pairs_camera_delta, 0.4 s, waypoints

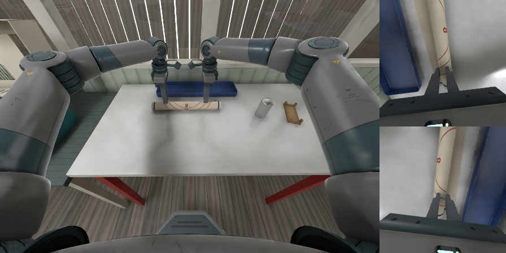R 90 -155 718, 0 66 76, -1 -76 66, 18. L -136 -151 714, 0 66 75, 1 75 -66, 18. Base. Head 0 49. Camera 1335, 0 -66 -75

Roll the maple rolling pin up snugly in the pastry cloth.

R: position x=+1 y=-22 z=+22 rotation rx=-0.2 ry=-0.3 rz=+0.1 grip=-1 | L: position x=+0 y=-21 z=+23 rotation rx=-0.1 ry=-0.4 rz=-0.2 | base forward=+0 left=+0 turn_left=+0.0
